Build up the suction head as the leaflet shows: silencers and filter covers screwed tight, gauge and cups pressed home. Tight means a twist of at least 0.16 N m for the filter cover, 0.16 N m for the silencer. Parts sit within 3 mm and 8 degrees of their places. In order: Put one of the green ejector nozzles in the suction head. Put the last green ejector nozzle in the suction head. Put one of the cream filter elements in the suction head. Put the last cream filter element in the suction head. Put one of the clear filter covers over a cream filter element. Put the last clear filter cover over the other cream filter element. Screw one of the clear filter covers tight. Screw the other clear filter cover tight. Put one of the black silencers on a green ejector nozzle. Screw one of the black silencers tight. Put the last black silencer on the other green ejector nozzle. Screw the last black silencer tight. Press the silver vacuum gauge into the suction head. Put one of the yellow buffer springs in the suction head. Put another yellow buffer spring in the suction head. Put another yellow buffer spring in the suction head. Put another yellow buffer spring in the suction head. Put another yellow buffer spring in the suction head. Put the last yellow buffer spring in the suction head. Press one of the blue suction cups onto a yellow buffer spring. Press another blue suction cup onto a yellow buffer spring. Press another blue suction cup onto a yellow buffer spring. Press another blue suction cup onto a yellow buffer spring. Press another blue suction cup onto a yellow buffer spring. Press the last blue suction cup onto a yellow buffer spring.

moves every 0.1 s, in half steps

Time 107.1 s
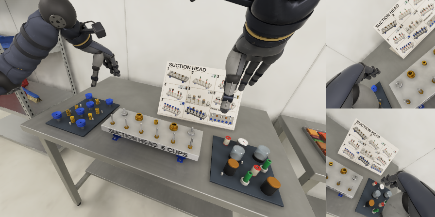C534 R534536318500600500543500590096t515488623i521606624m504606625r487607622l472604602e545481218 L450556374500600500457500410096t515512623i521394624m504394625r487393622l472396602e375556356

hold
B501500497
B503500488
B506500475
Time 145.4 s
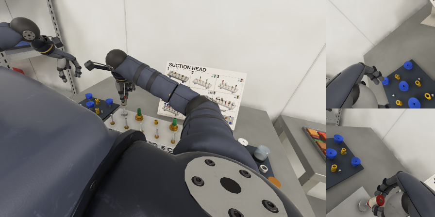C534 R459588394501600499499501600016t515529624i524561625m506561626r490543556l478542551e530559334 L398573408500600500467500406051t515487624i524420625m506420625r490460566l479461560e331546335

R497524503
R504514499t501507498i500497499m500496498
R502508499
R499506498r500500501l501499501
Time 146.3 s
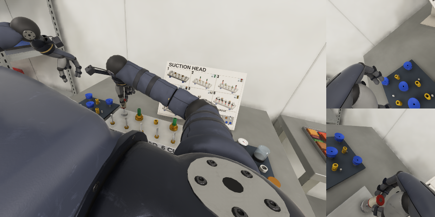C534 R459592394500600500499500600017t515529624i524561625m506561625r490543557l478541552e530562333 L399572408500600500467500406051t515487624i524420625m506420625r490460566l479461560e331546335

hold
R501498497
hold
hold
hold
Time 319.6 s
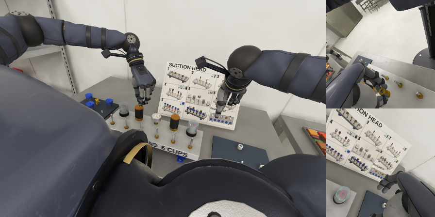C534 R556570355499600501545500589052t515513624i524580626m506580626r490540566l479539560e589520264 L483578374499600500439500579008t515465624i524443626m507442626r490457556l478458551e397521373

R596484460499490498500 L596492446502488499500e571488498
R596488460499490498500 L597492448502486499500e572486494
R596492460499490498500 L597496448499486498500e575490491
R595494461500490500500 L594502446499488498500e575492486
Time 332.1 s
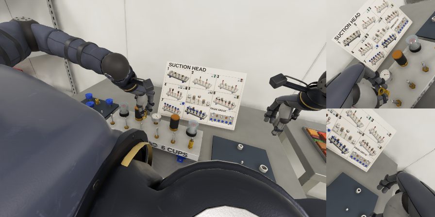C534 R593572340500600500533500594052t515513624i524580626m506580626r490540566l479539560e588535237 L489584363500600500440499420007t515465624i524443626m506441625r490457556l478458551e396525374

L598488453502504499500
L599490455500506500500
L597498456500506500500
L590508460499506498500e598506477
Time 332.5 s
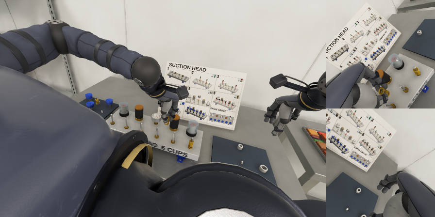C534 R593572340500600500533500594052t515513624i524580626m506580626r490540566l479539560e588535237 L510583353499600500437499422007t515465624i524443626m506441625r490457556l478458551e420525372

L561520474
L528524489
L508520498
L498514501
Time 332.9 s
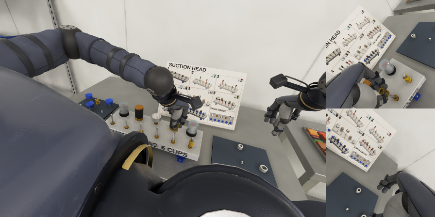C534 R593572340500600500533500594052t515513624i524580626m506580626r490540566l479539560e588536237 L517587351500600499436500423007t515465624i524443626m506441625r490457556l478458551e429528370

L498508501
L500504500
L500502500
hold
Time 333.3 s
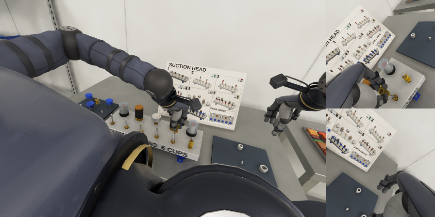C534 R593572340500600500533500594052t515513624i524580626m506580626r490540566l479539560e588536237 L516588351500600500436500423007t515465624i524443626m506441625r490457556l478458551e429528370

hold
hold
hold
L498500501501500497500
L496502501500500494500
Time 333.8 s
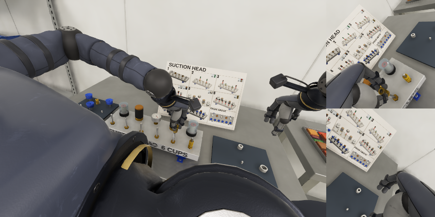C534 R593572340500600500533500594052t515513624i524580626m506580626r490540566l479539560e588536237 L516588351501600500436500423007t515465624i524443626m506441625r490457556l478458551e429528370

L494504502498500494500
L495502504498500494500
hold
L498502501499500498500i498507497m500504499
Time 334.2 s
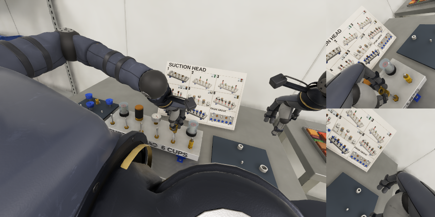C534 R593572340500600500533500594052t515513624i524580626m506580626r490540566l479539560e588536237 L516589352505600499436502423007t515465624i524443626m506441625r490457556l478458551e426530371

L498504501
L498506501
L500506500
L500508500
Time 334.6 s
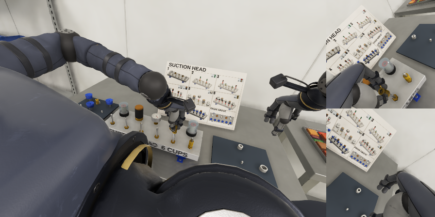C534 R593572340500600500533500594052t515513624i524580626m506580626r490540566l479539560e588536237 L515590352505600499437502423007t515465624i524443625m506441625r490457556l478458551e426531371

L500510500
L500510500
hold
hold
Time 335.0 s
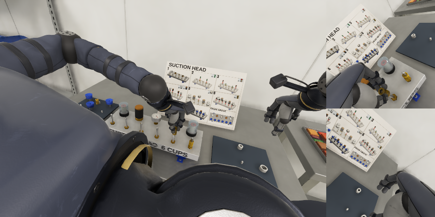C534 R593572340500600500533500594052t515513624i524580626m506580626r490540566l479539560e588536237 L516592352505600499437502423007t515465624i524443625m506441625r490457556l478458551e426532371

hold
L500510500
L500522500
L500534500
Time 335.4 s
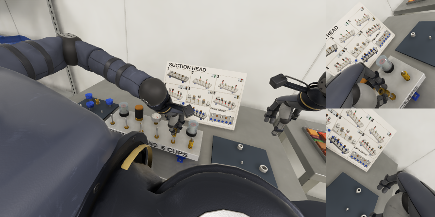C534 R593572340500600500533500594052t515513624i524580626m506580626r490540566l479539560e588536237 L516594352505600499437502423007t515465624i524443625m506441625r490457556l478458551e426533371

L498540501e503520501
L498536501e503518501
L499526503t501492498i499505499m500503499e503510501
L499514503t500497500i500502500m500501500
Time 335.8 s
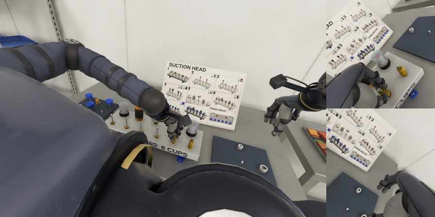C534 R593572340500600500533500594052t515513624i524580626m506580626r490540566l479539560e588535237 L516602352505600499436502423008t516465624i524443626m506441625r490457556l478458551e427537371

Lt500501500i500499500m500499500
Lt500502500i500498500m500497500
Lt500503499i500497499m500496500
Lt500504499i500496499m500495500
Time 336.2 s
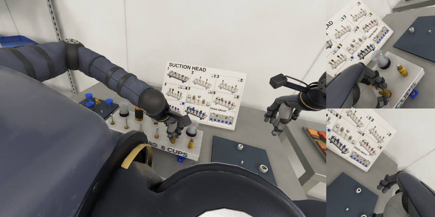C534 R593572340500600500533500594052t515513624i524580626m506580626r490540566l479539560e588535237 L515602352505600499437502423014t515468624i524441625m506438625r490457556l478458551e427537371

Lt500505500i499492500m500495500r500501502l501502503
L499498498r500502506l500501503
Li500496500r500501504l501502505
Ll500501503
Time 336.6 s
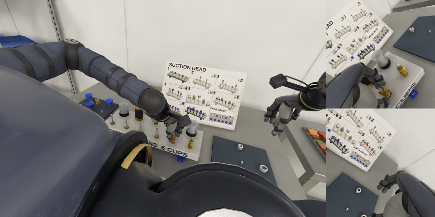C534 R593572340500600500533500594052t515513624i524580626m506580626r490540566l479539560e588535237 L515602352505600499437502423024t515472624i524434626m506434625r490459561l478460555e427537371

Lr500500502
Ll500500502
L500496500r500500502
L500480500r500500502
L498462501r500500502l501500502
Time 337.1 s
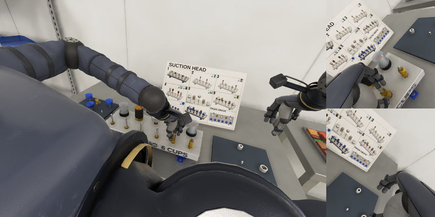C534 R593572340500600500533500594052t515513624i524580626m506580626r490540566l479539560e588535237 L515599352505600499436502423024t515473624i524433625m506434625r490459564l478460558e427536371

L493446504r500500502
L484438509
L455446523500498500500r500501501e449462510
L425462535e420466513
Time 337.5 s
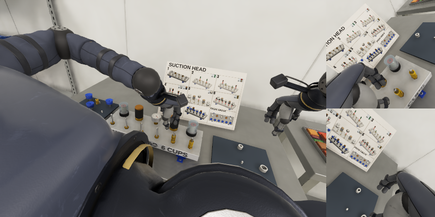C534 R593572340500600500533500594052t515513624i524580626m506580626r490540566l479539560e588535237 L509587356505600499437503422024t515473625i524433625m506434625r490459565l479460559e421529372

L407476543500496500500r500501501
L402486547
L402492549499496503500
L404498548499496504500e393496493
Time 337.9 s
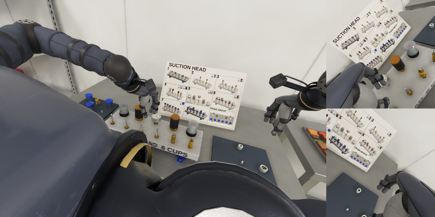C534 R592572340500600500533500594052t515513624i524580626m506580626r490540566l479539560e588535237 L490585365505600499439502421024t515473625i524433625m506434625r490460566l479460559e397527374

L406502547501496502500e390500485
L403504546501496502500e390502477
L400506547501496502500e393504467
L400508547501496502500
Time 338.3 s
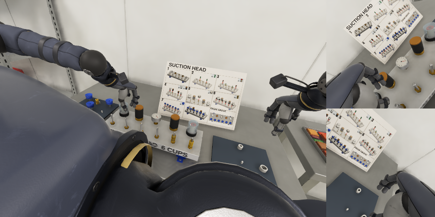C534 R593572340500600500533500594052t515513624i524580626m506580626r490540566l479539560e588535237 L466586376504600500442502419024t515473625i524433625m506434625r490460566l479460559e373527369

L402508547499496503500
L405508545499496503500
L407510545501496502500
L405512545501496502500e425506442
